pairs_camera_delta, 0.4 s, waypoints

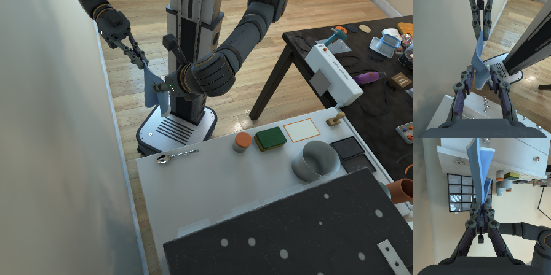R -188 -219 623, 62 79 5, 70 -58 42, 4. L -118 -150 596, -58 -14 80, 71 -57 41, 35. Camera 1450, 13 -47 -87

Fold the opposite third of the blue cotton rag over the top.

R: position x=+0 y=-2 z=+1 rotation rx=+0.4 ry=-0.1 rz=+0.0 grip=-3 | L: position x=+0 y=+1 z=+0 rotation rx=-0.1 ry=-0.1 rz=-0.4 grip=+1
